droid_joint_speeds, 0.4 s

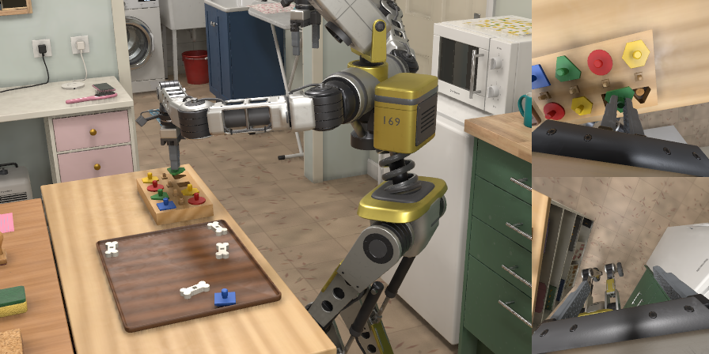R joints 125 57 -90 100 116 -115 49, 378 -278 346, 0 0 -100, 0 -100 0, 110. L joints 85 34 -86 76 -95 91 69, 535 197 91, 0 0 -100, 46 -89 -1, 12. Torso joints 369. Base. Camera -745 1698 800, 51 -78 -36, -84 -54 -3

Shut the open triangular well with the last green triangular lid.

[0.00, 0.00, 0.00, 0.00, 0.00, 0.00, 0.00, 0.00, 0.02, -0.34, -0.01, -0.40, -0.01, -0.01, -0.15, 1.00, 0.000, 0.000, 0.000, 0.000]
